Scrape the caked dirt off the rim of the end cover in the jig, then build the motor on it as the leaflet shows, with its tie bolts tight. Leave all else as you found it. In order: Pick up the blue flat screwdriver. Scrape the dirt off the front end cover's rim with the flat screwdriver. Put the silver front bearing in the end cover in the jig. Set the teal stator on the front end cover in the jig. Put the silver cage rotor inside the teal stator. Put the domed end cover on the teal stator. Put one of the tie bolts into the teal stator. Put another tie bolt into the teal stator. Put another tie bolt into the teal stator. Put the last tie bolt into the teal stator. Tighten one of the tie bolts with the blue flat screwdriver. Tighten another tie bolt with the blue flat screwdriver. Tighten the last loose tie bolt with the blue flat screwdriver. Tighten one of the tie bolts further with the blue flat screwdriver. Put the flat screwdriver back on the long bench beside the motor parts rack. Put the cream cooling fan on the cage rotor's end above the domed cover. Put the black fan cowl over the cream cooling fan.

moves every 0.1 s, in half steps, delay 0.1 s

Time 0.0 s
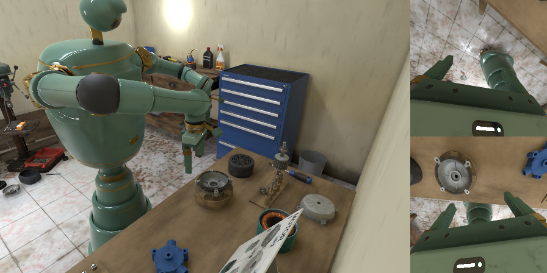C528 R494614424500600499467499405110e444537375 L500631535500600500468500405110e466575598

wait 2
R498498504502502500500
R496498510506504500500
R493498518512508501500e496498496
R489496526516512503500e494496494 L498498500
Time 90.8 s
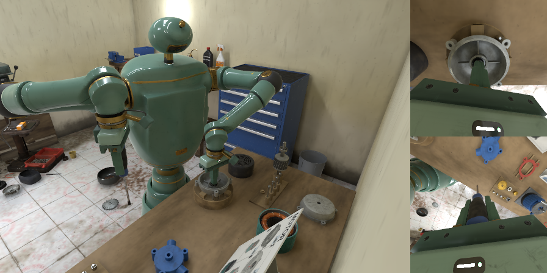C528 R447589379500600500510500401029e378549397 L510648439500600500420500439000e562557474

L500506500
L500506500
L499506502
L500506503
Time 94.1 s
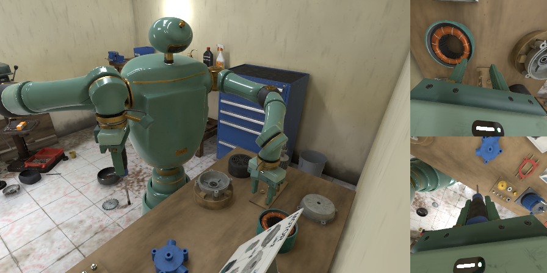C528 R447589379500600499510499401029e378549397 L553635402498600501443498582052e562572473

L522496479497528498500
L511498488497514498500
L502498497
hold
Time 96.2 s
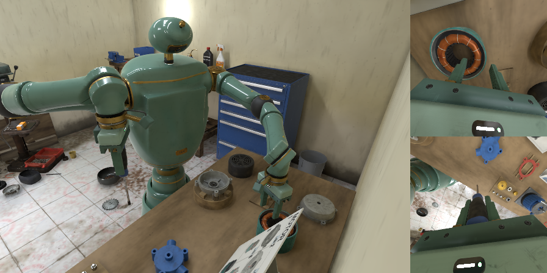C528 R447589379500600500510500401029e378549397 L557648399499600500455499589052e556582470

L499550502
L500550500
L500546500
L498536499
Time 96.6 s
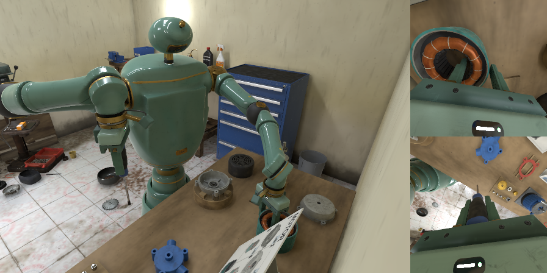C528 R447589379500600500510499401029e378549397 L557660399499600500455499589052e551588469

L500520500
hold
hold
L500498500501500498460
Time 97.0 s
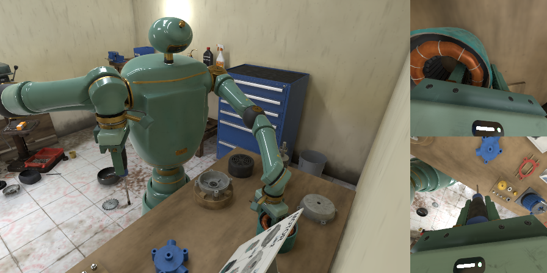C528 R447589379500600500510500401029e378549397 L557664399499600500455500589052e550590469

L500498500501500498460
L500498500500500500463
hold
hold
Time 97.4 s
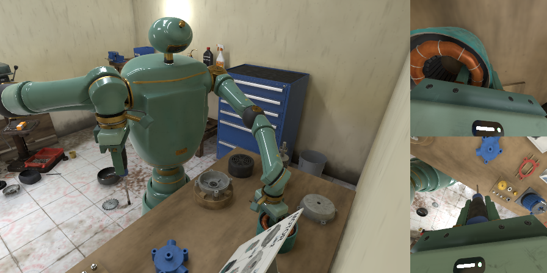C528 R447589380500600500510499401029e378549397 L557664399500600500454500589034e549590468

hold
L500492500
L499486502
L500474500e510480503
L500464500
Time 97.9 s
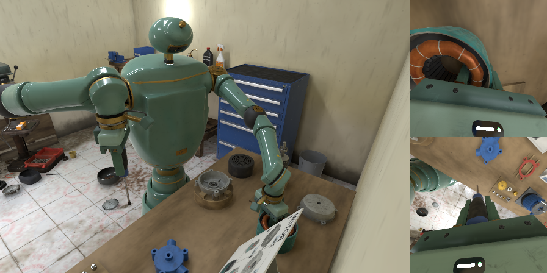C528 R448590379500600500510500401029e378549397 L557663399499600502455498589033e550589468

L498462496
L500462493
L502456494
hold
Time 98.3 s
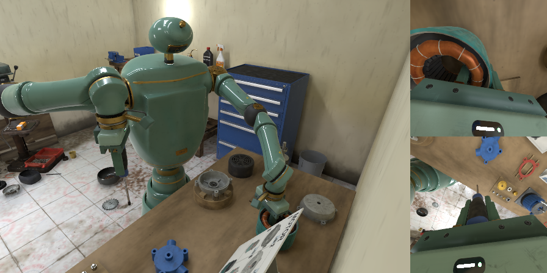C528 R448589379500600500510500401029e378549397 L557658400498600503455496589033e551586469

hold
hold
L502484494491498496500
L501482496489500495500
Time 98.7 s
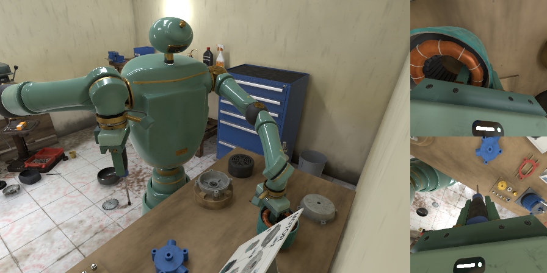C528 R448590379500600500510500401029e378549397 L557658400498600503455496589033e551586469

L502478497
L501474496491500496500
L500466497
L500456497
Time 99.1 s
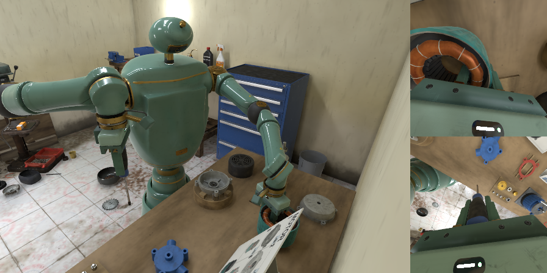C528 R448590379500600500510500401029e378549397 L557655399499600501454499589033e554584470

L495450504
L483448513
L470448525
L459448537
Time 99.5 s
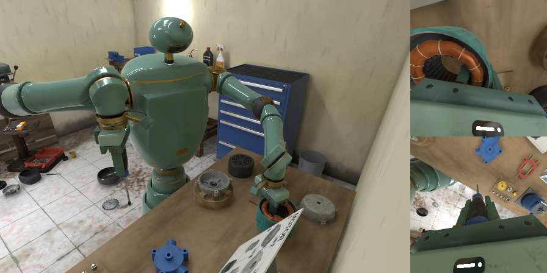C528 R448590379500600500510500401029e378549397 L553648402500600500454500589033e561580474

L450450548
L442452557e537466527
L434452561e529464521
L427452566e523462516
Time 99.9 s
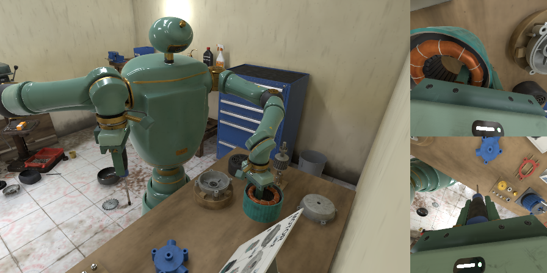C528 R448590379500600500510500401029e378549397 L541640414500600500454500589033e569573480

L426456568e518462516
L426456568e510464510
L431458568e505464506
L431460568e500462503
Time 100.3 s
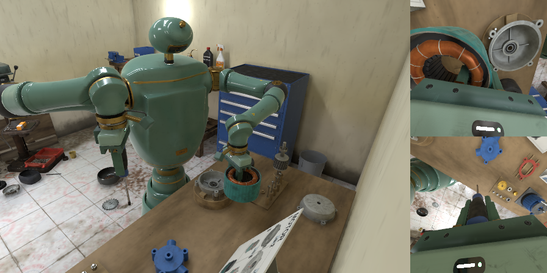C528 R448590379500600500510500401029e378549397 L526634429500600500454500589033e572566483

L437464563e496466499
L442468557e492468497
L448474551e490476493
L452480546e487476491
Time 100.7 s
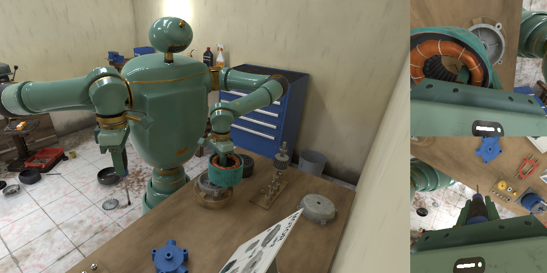C528 R447589379500600500510500401029e378549397 L513630442500600500454500589033e571561482

L461486536e485480489
L467492528e488492489
L479500519e490500490
L491502506e492500494
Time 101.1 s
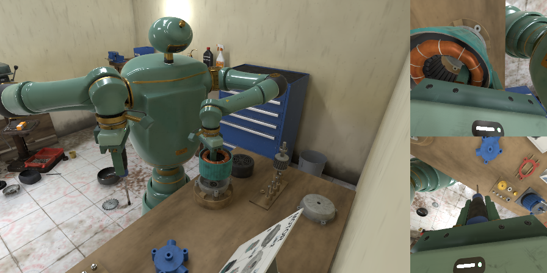C528 R447590379500600500510500401029e378549397 L506631449499600501454499589033e569561480

L497498500e497498498
Le497494498
L500486500e496488499
Le497486500
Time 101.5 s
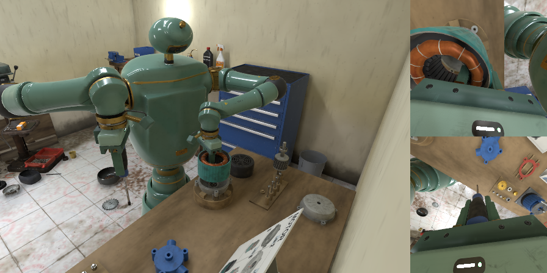C528 R448589379500600500510500401029e378549397 L506633448499600501454499589033e569562480

L499486502e496488499
Le497488500
Le497488500
Le500488500
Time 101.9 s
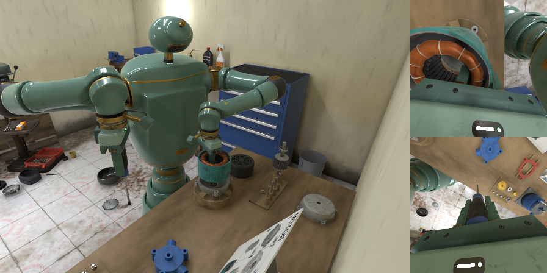C528 R447589379500600500510500401029e378549397 L506633449499600501455499589033e569563480

Le500488500
Le497486500
Le497486500
Le497488498
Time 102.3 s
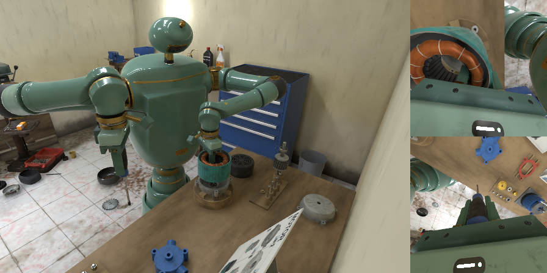C528 R447589379500600500510500401029e378549397 L506633449499600501454499589033e569563480

L500488500e498490499
L501492498e494494498
L500502500e498500499
L500508500e497506498
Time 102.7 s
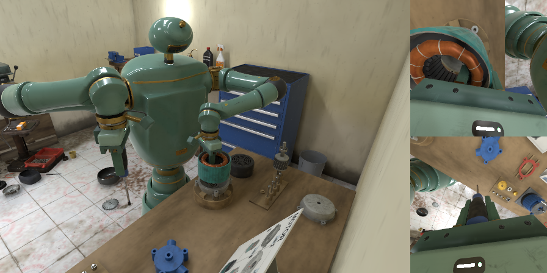C528 R447589379500600500510500401029e378549397 L506635448499600501455499589033e569564480

L500510500e495508496
L501504498491500496500e498502499
L499498502e497498498
Le497490498
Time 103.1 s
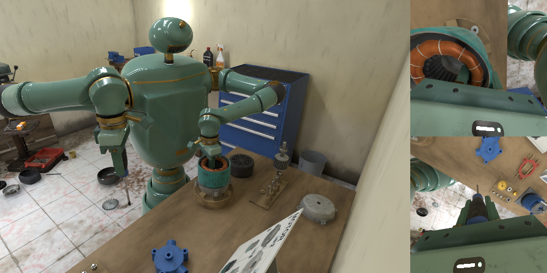C528 R447590379500600500510500401029e378549397 L506640448499600500455500589033e569568479

Le497488500
Le497488500
Le498488499
Le498488499
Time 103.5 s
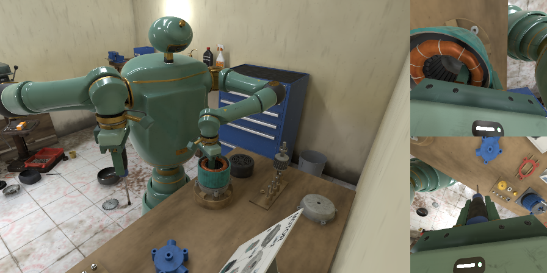C528 R447589379500600500510500401029e378549397 L506640448499600500455500589033e568568480

Le498486499
Le498486499
L500488500e497490498
L500490500e498492499
